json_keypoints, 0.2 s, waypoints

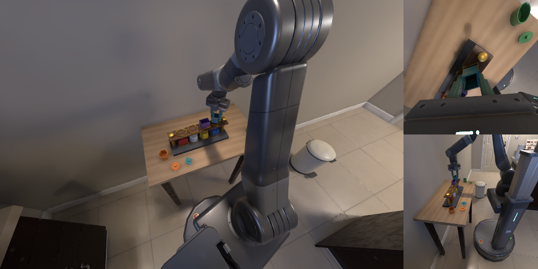R 248 450 989, 0 0 -100, 40 -92 0, 36. Base. Head 54 52. Camera -127 63 1519, 35 50 -79, 81 -58 0
{"arm": {"points": [248.0, 449.9, 1109.1, 236.9, 475.1, 989.0, 259.3, 424.2, 989.1]}, "base": [0.0, 0.0, 0.000], "head": [0.950, 0.915]}

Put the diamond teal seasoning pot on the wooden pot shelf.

{"arm": {"points": [248.3, 449.7, 1100.7, 238.4, 471.2, 980.8, 257.1, 428.5, 980.7]}}
